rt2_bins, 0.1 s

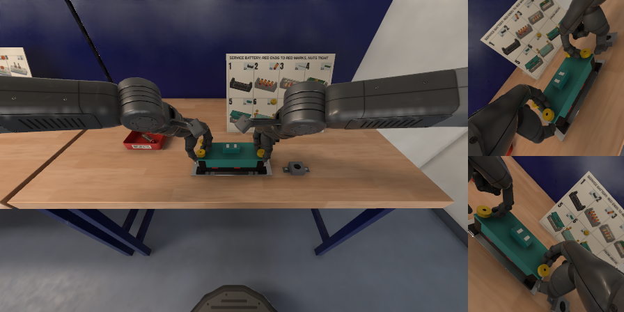R 506 -85 85, 0 -1 -100, 98 20 0, 34, tips 15 22 124, 24 71 125, 6 71 125, -10 40 66, -22 39 60. L 506 103 84, 0 0 -100, -89 46 1, 34, tips 15 -22 124, 24 -71 125, 7 -71 125, -10 -40 66, -21 -39 59. Base. Head 0 36. Camera 164 0 414, 70 0 -71, 0 -100 0

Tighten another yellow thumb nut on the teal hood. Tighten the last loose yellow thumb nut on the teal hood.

0 128 128 128 128 128 160 164 128 128 128 128 128 128 128 128 128 128 128 128 128 128 128 128 128 128 128 127 161 165 128 128 128 128 128 128 128 128 128 128 128 128 128 128 128 128 128 128 128 128
